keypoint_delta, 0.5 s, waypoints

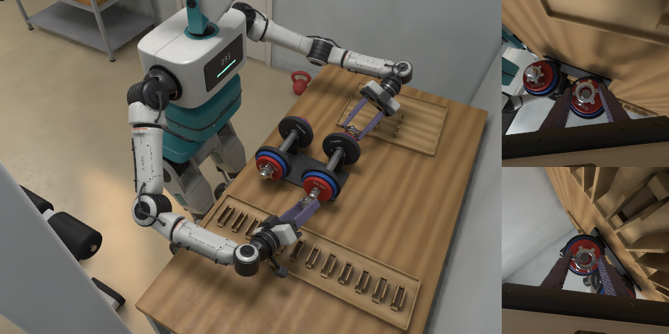R 145 903 626, 65 19 74, -61 71 36, 55. L 325 901 927, -66 46 -59, 74 50 -44, 55. Base. Camera 988, -1 76 65, 100 1 0

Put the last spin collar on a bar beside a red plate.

R505498507493508503505494496 L497501493492494505507504496 B500500500
